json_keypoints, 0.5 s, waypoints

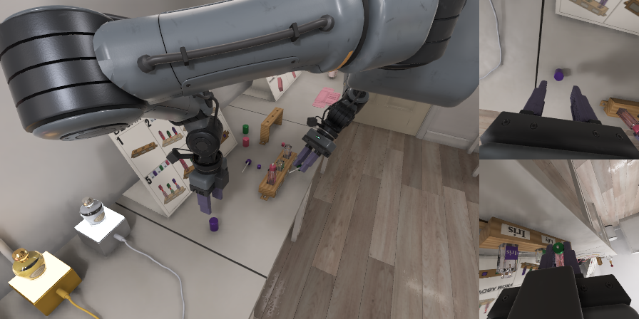R 176 -68 854, 35 61 -71, -87 50 1, 20. L 323 246 913, 0 0 -100, 1 -100 0, 46. Camera 46 624 1440, 35 -68 -64, -89 -46 0
{"right": {"points": [134.1, -141.9, 938.9, 192.8, -78.1, 853.7, 158.4, -58.4, 853.9]}, "left": {"points": [323.1, 246.6, 1033.1, 323.3, 213.3, 913.2, 322.9, 279.0, 913.0]}}

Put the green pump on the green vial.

{"right": {"points": [135.1, -137.3, 993.0, 187.5, -78.4, 900.9, 159.7, -59.0, 903.8]}, "left": {"points": [323.1, 246.5, 1033.2, 323.3, 213.4, 913.3, 322.9, 279.0, 913.1]}}
